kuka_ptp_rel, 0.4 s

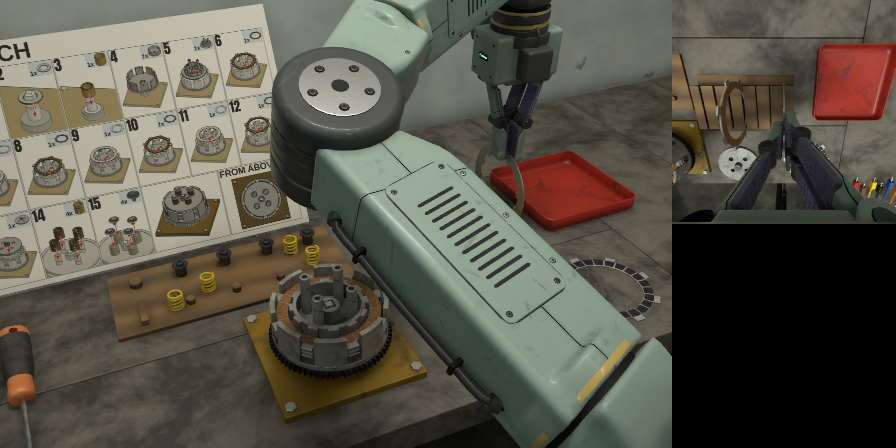R joints -16 109 81 84 72 100 -62, 706 -265 136, 0 0 -100, -16 -99 0, 1. Torso joints 569. Base. Camera 167 286 538, 71 -41 -57, -51 -86 -3

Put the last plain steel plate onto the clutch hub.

PTP_REL {A1 1.73, A2 3.84, A3 -3.57, A4 -6.03, A5 -2.30, A6 5.64, A7 2.03}
GRIP(0.0)
